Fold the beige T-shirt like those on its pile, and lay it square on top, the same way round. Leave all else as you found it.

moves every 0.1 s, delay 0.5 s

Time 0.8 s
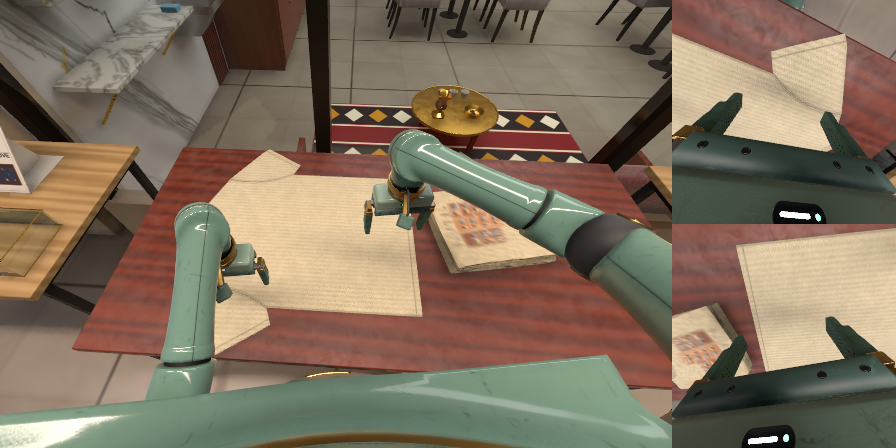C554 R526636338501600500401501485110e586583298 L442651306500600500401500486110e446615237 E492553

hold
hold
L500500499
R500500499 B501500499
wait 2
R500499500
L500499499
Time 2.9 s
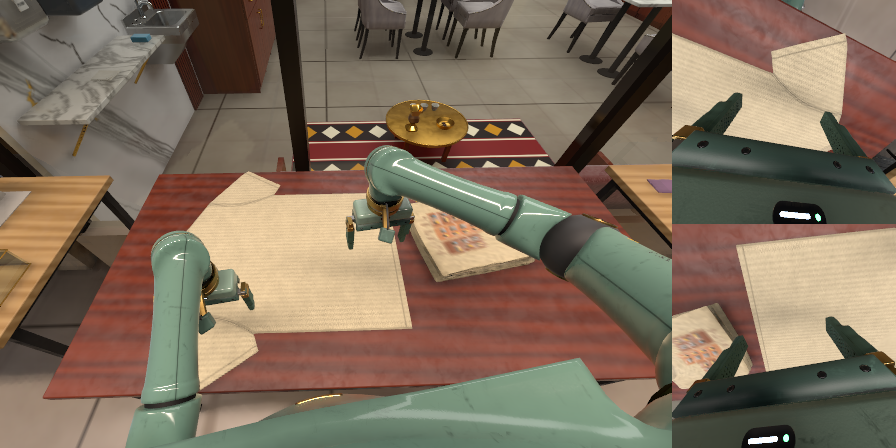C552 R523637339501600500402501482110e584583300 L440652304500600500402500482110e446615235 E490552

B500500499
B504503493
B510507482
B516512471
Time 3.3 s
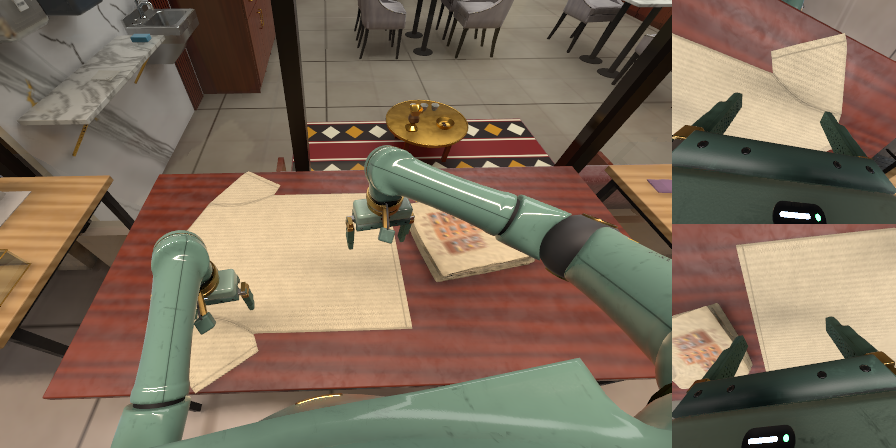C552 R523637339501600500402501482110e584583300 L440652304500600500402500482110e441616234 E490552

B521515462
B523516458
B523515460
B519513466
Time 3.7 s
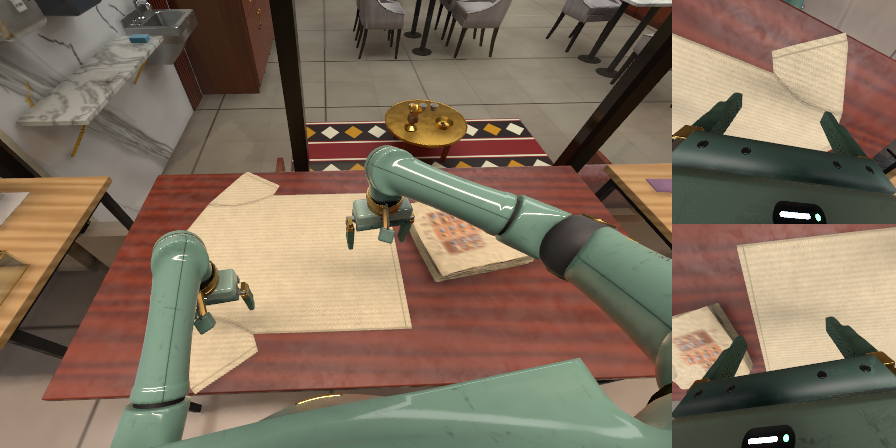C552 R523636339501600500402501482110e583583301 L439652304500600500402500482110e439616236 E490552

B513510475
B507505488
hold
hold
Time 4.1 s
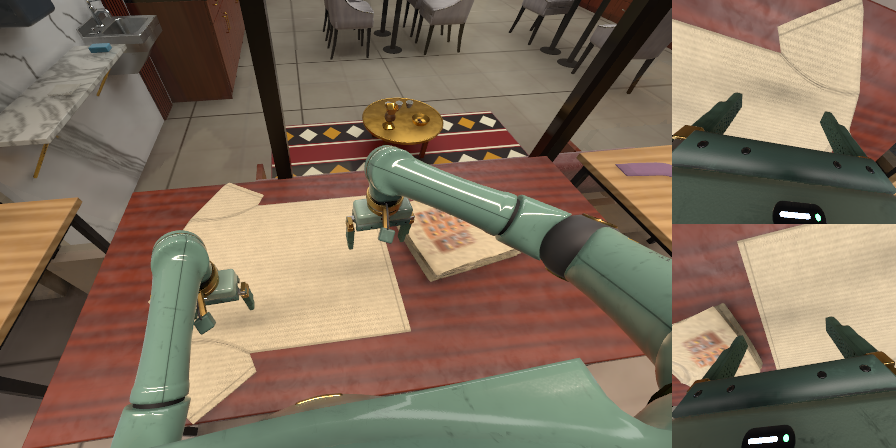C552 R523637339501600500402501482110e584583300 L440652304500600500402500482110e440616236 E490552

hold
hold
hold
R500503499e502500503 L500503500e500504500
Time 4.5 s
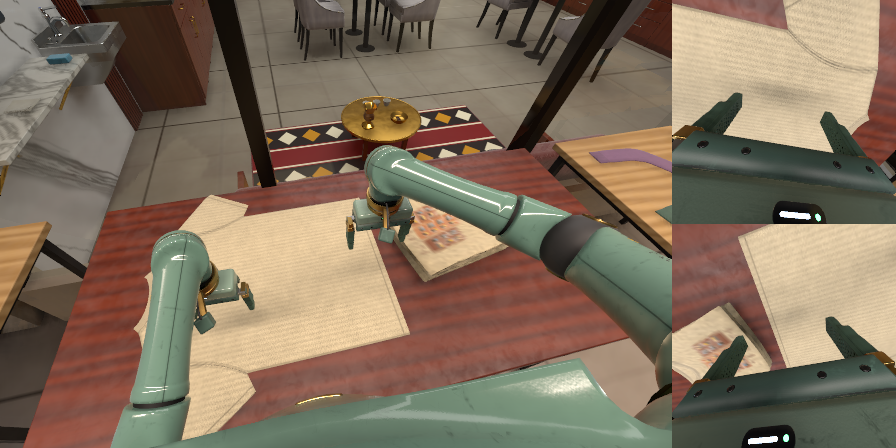C552 R523637339501600500402501482110e584583300 L440652304500600500402500482110e441616234 E490552

R500511499e503502506 L501510499e500511500
R501519500e504508507 L500518499e500518500
R501524500e503512506 L500524500e498521500
R500525500e502514506 L500526500e496521499
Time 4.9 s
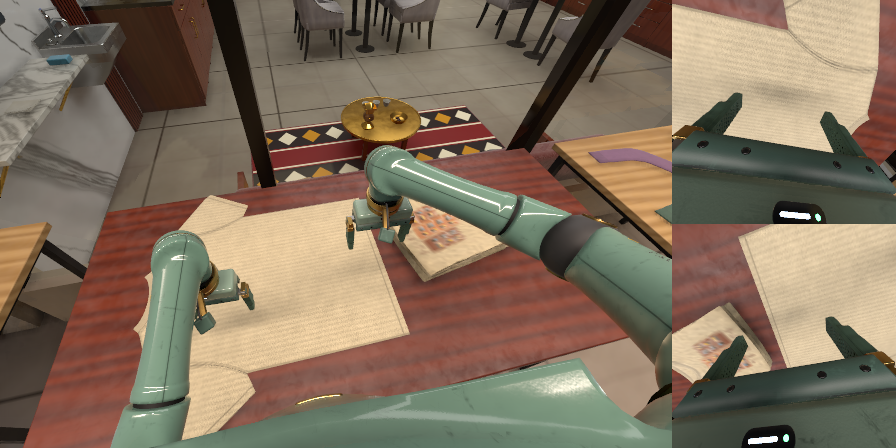C552 R523637339501600500402501482110e584583300 L440652304500600500402500482110e441616234 E490552

R500522500e502514505 L500523500e498521500
R500519499e502515505 L500520500e501521501
R500519500e502514506 L500519500e501521501
R500517500e503512507 L500516500e503521501
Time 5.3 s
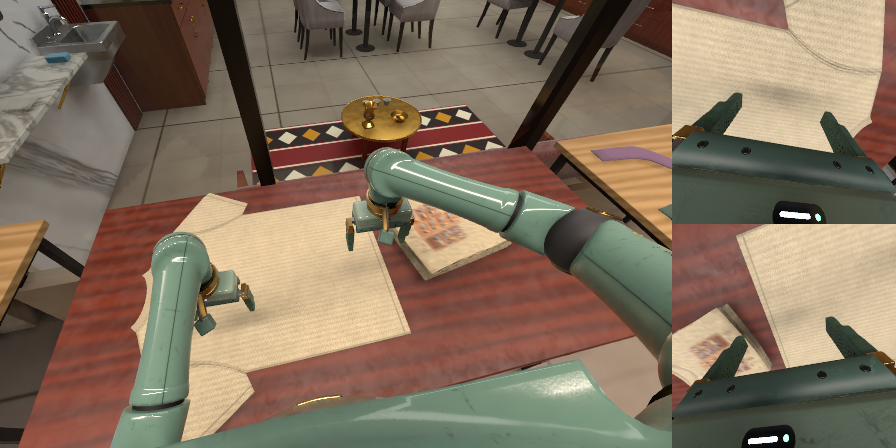C552 R523638338501600500402501482110e585581302 L440653303500600500402500482110e440617233 E490552

R500509500e504508507 L500510500e506518502
Re502501505
L500499499
L500499499
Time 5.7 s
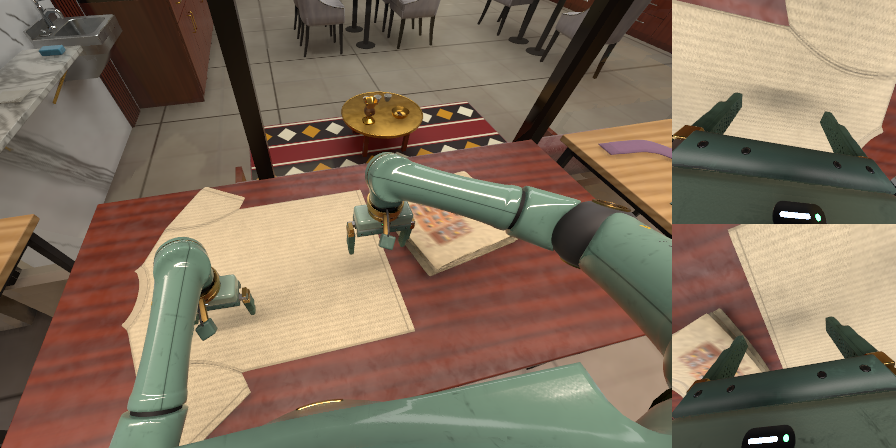C552 R523638336501600500402501482110e586578303 L440654302500600500402500482110e440617232 E490552

hold
hold
R504502491501500500493 L497500487501500500493
R508503481503500501483 L495499473503500501483
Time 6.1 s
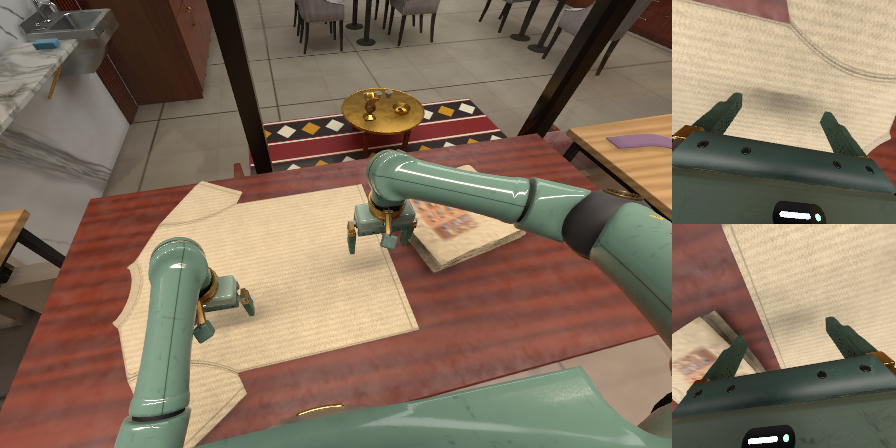C552 R523636335501600500402501482110e588574304 L440651300500600500402500482110e442616231 E490552

R511504475504499501500 L494499464504499501500
R512506473504499501488 L492500461504499501489
R512509473505500501500 L491502460505500501500
R512510473505500501488 L491503459505500501487
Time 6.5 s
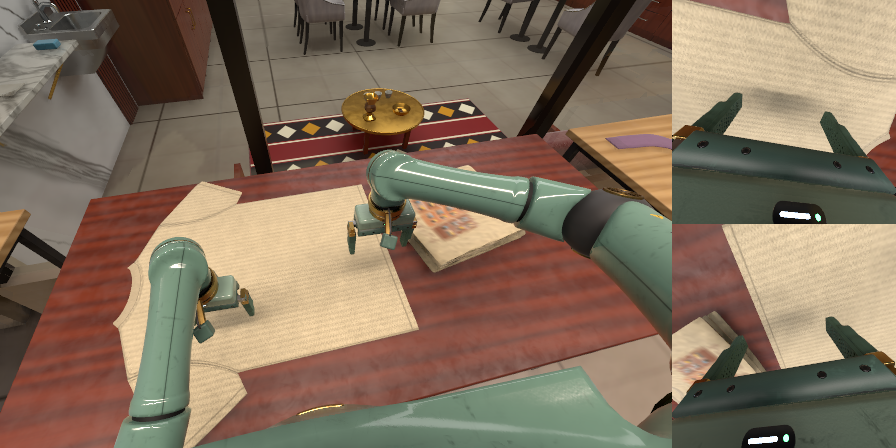C552 R524636335501600500402501482108e589574303 L440652300500600500402500482110e442616228 E490552

R512511472505499501500 L491504459505499501500e474486446
R512514473506499501486 L492505460505499501486
R512516476506499501500 L493507464506499501500
R511517478506499501487 L493509468506499501487
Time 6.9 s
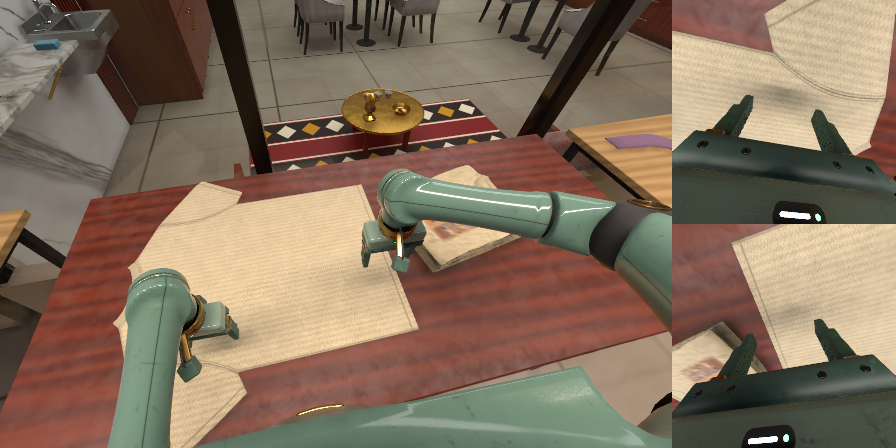C552 R528639324500600506402501481081e598576297 L437651284498600507402499482082e436616208 E490552

R509519480506499501500 L493510472506500501500
R508521483506499501494 L494511476506500501494
R507521487505500501500 L495512480506500501500
R506521489505500502500 L496512484506499501500
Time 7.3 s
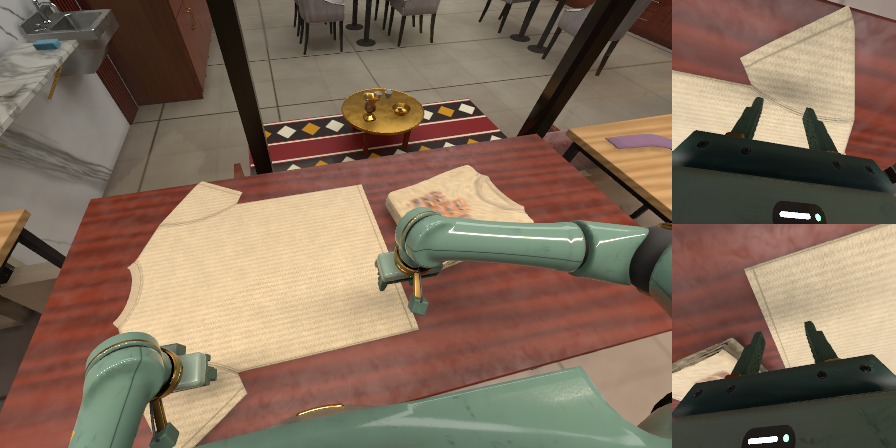C552 R534645313498599515402501480055e606579289 L434653267496599515402499480055e426608185 E490552

R504521492505499502500 L496512489505499501500
R503520494505499501500 L496512492504499501500
R502517496504499501500 L498511494504500501500
R501514497503500501500 L499509496504500501500
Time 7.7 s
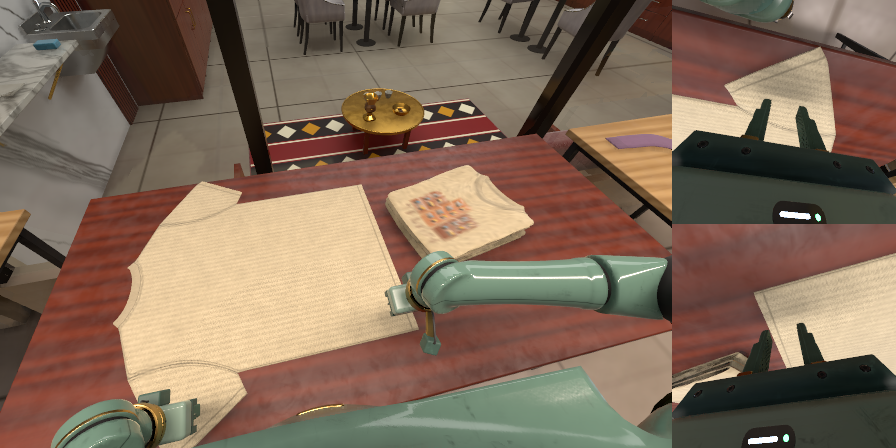C552 R537652305496597523402501479036e609581283 L431657256495597523402499480036e420600173 E490552

R501508498502500500500 L499506498
R501503500
hold
hold
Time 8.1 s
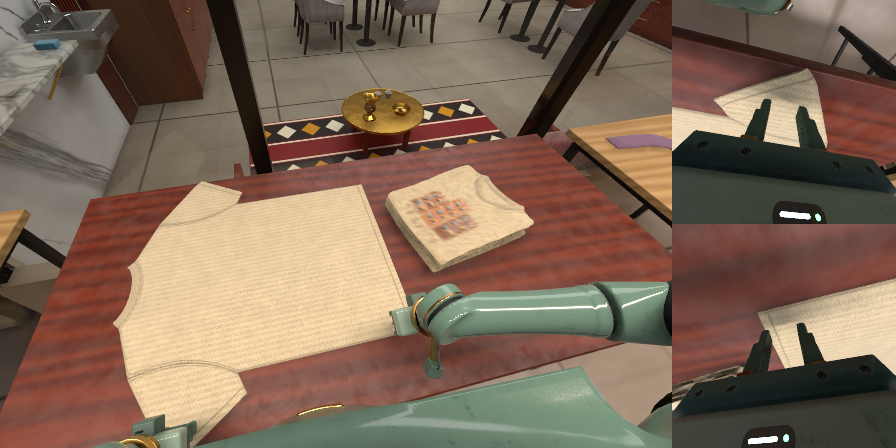C552 R540663301494595531402501478036e611586276 L429664250493595531402499479036e418592165 E490552

hold
R499503500 L500503499
R498507501 L500507500
R498508502 L500508500
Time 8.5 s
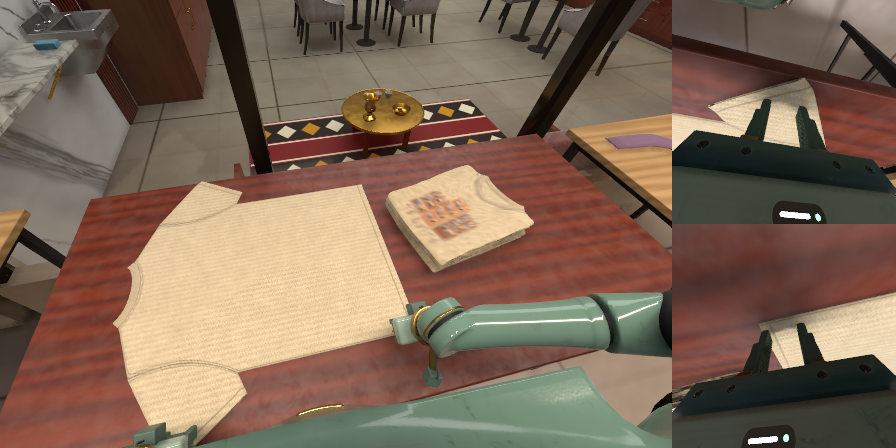C552 R540666301494594533402501478036e610587275 L429666250492594533402499479036e419592165 E490552

R499506501 L500506500
R500504500 L500504500
R500504500 L500503499
R500503500
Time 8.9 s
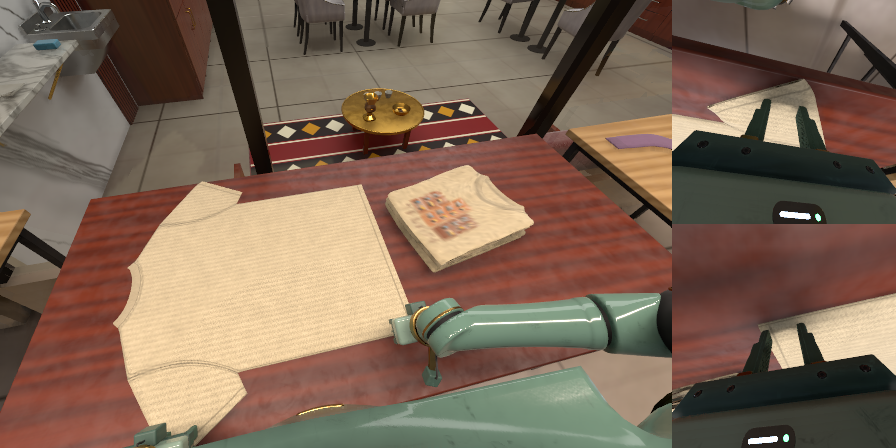C552 R540667301494594533402501478036e609588275 L429667250492594533402499479036e419592165 E490552

hold
R500502500
L500502500
hold
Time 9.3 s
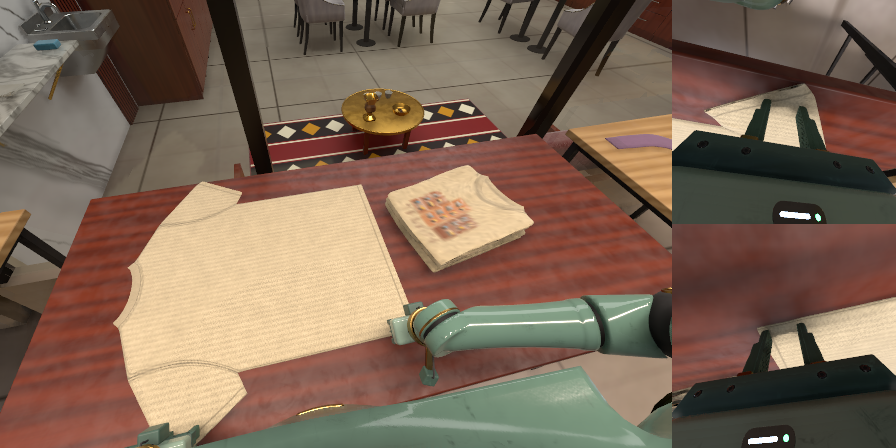C552 R539669302494594533402501478036e609588276 L429669250492594534402499479036e419592166 E490552

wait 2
R500502500500500500495 L500502500500500500495
R499502499
R498502499500500500490 L500502499499500500495
R497502499
R497502499499500501496 L500502499500500500495
R497502499
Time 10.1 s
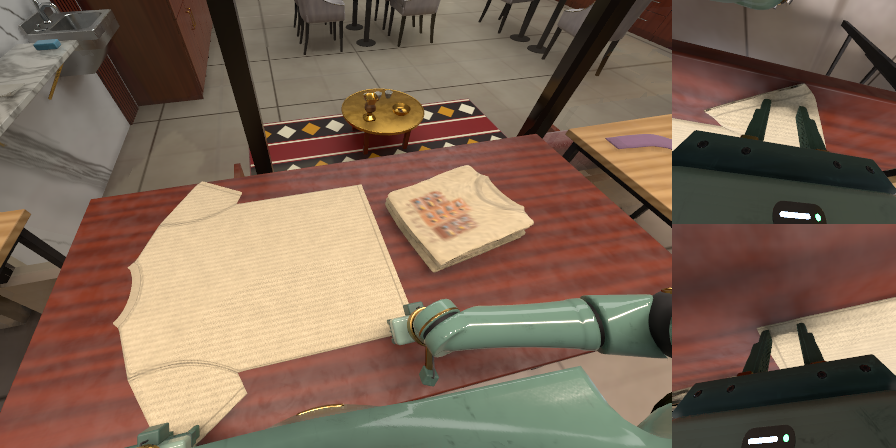C552 R539668301494594533402501478036e609588276 L429669250492594534402499479036e419592165 E490552

R497502499500500500495 L499502499500500500495
R497502499
R496502499500500500495 L499502500499500500495
R496502499
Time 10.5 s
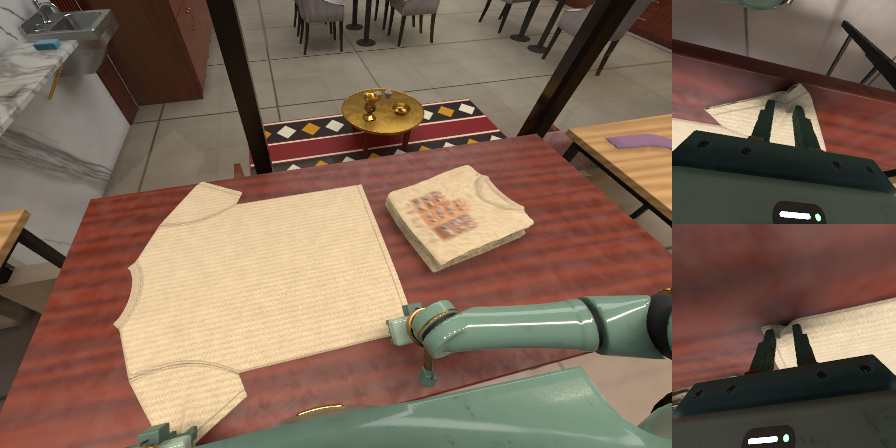C552 R538668301494594533402501478021e608589275 L429669250492594533402500479021e419592165 E490552

R497502499499500500497 L500503500500499500497
R497502499
R497502500500500501495 L500502499499500500495
hold
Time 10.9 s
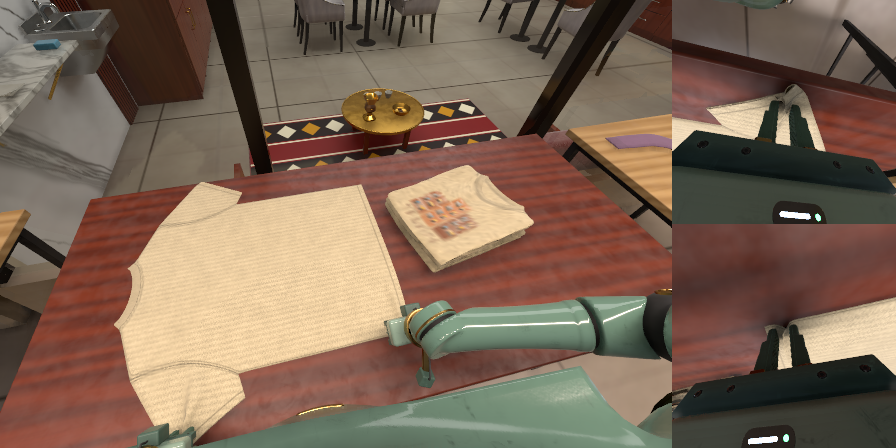C552 R537668301494594533402501478012e607590276 L429669250493594534402500479012e418592165 E490552

R499502499
hold
hold
hold
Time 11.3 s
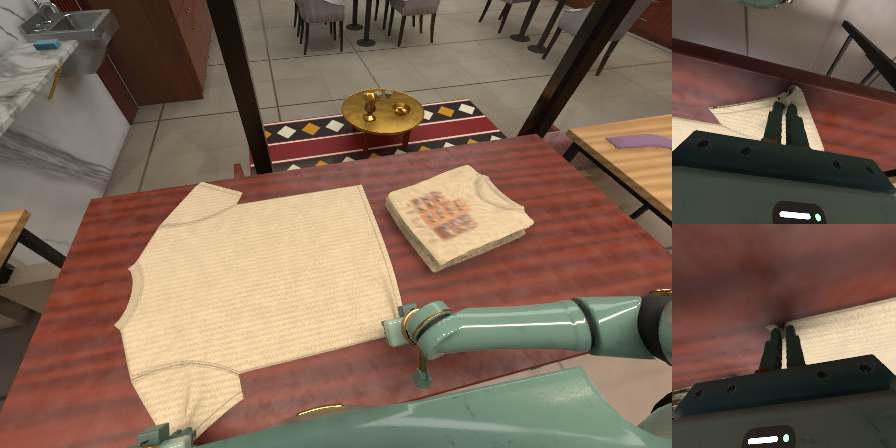C552 R536668301494594533403501478004e606590276 L429669250492594534402500478003e419592165 E490552

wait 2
R499499500498500499500 L499497499
R499497500497501499500 L499491500
R500494501497501499500 L499487501
R500493501498500499500 L500485502499500500500
R500493501498500499500 L500483504
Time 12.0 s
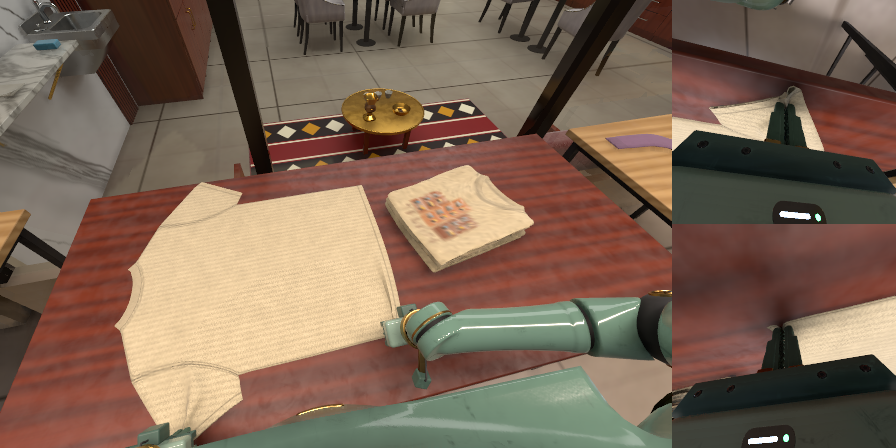C552 R535668301493594534402501478004e606590276 L429669250492594533402500478003e419592165 E490552

R500492502497500499500 L499482506499500500500
R499491504497500499500 L498482507
R499491505497500500500 L498481509499500500500
R499491505497500500500 L498480512498500500500
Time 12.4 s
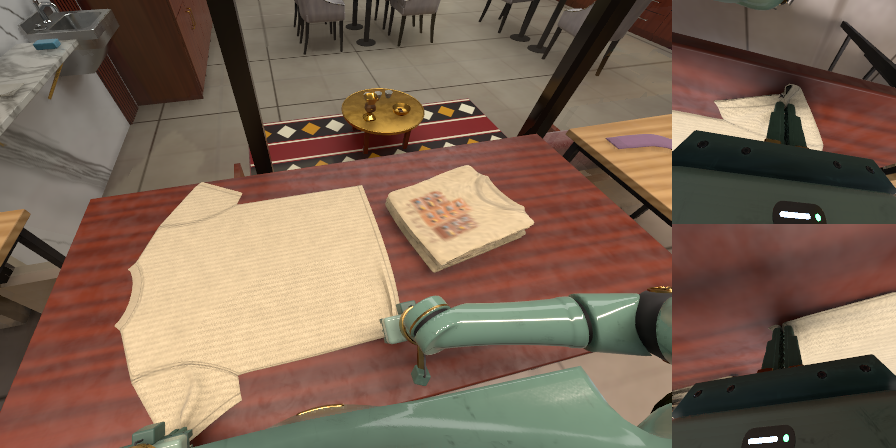C552 R535666301495595530402501479004e606590277 L429664250493594533402500478003e418591165 E490552

R499490505497500499500 L497479514
R499490506497500499500 L496479516499500500500
R498491508497500499500 L496480518499500500500
R498491509496500499500 L496480521498500499500
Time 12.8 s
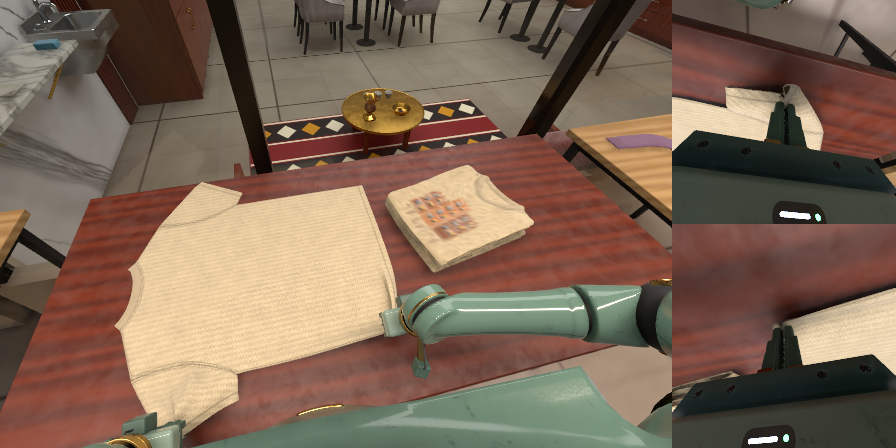C552 R535663302496596527402501479004e606589278 L428656253493595532402500478003e418592165 E490552

R498490510496500499500 L495481524
R498491512496500499500 L494482526499500500500
R498492513496500499500 L494484528498500500500
R497492513496500499500 L493485530
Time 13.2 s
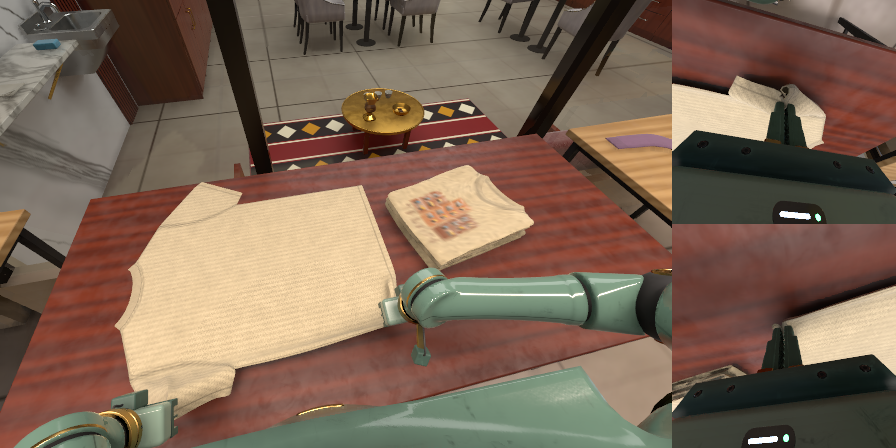C552 R534658305497598522402501479004e606586282 L427646260493595530402499478003e419599173 E490552

R497493514496500499500 L492486531499500500500
R497494515496500499500 L492488532499500500500
R497495515496500499500 L492490534498500500500
R497495515496500499500 L492493536
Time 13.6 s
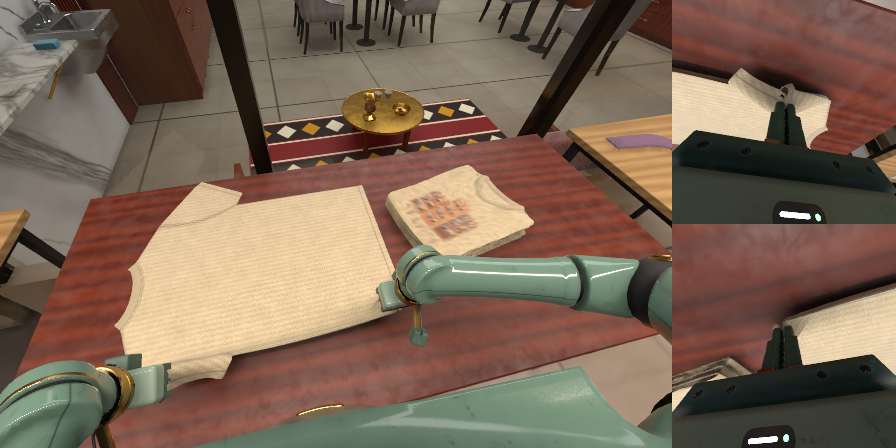C552 R533654310498599515402501479004e604584286 L424638271493596527402499479003e419608189 E490552

R497497516496500499500 L492495537499500499500
R497498516497500500500 L493497537499500499500
R497499515497500500500 L493499536499500500500
R497500515496500499500 L493502535499500500500
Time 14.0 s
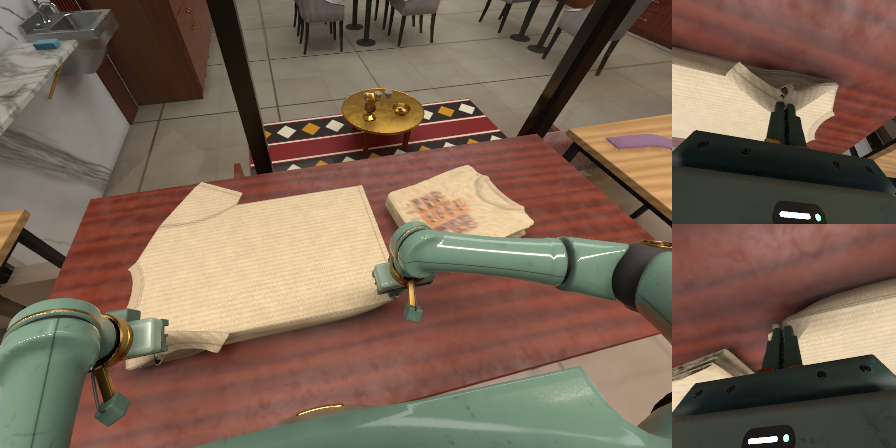C552 R532652317500600509402502478004e600583290 L421633286494597525402499479003e419614209 E490552

R497501515496500499500 L493504534
R498502515496500499500 L492507533500500500500
R498503514496500499500 L493509532499500500500
R497504513497500499500 L494511530
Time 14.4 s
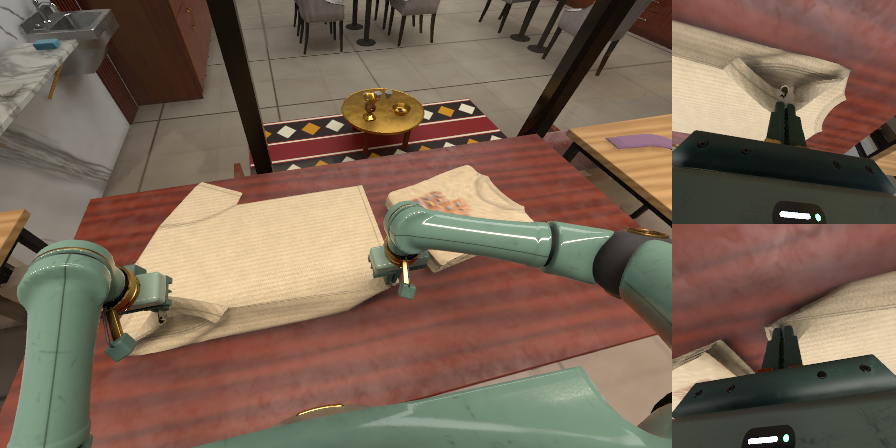C552 R531651323500600504402501478004e596582294 L417632302494597522402499479003e417613227 E490552

R498505512497500499500 L494512528500500500500
R498505511497500499500 L494514525500500500500
R498506510497500499500 L494516523500500500500
R499507510497500499500 L495517521500500500500
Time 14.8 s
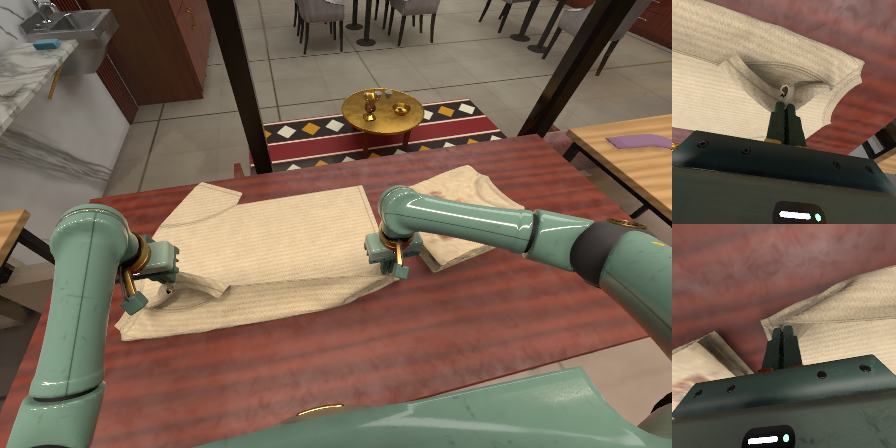C552 R529652330502600497402501478004e590582298 L414635317495598520402499479003e415610240 E490552

R498506509497500500500 L496518518500500500500
R498506507497500500500 L496518516500500500500
R499507506497500499500 L497518513500500500500
R499508504497500499500 L497519511499500500500
